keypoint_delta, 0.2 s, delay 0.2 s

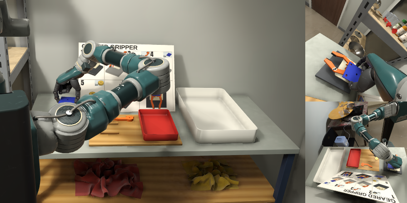R -293 559 1221, 0 100 0, -100 0 -3, 34, tips 15 13 124, 14 81 125, 6 44 65, -9 40 58, -21 40 52. Base. Camera 656, 3 41 91, 100 -7 0

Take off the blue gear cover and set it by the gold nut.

R584516462487499500517500496t501518497i502482497m500501498r499501499l500500499 B500500500
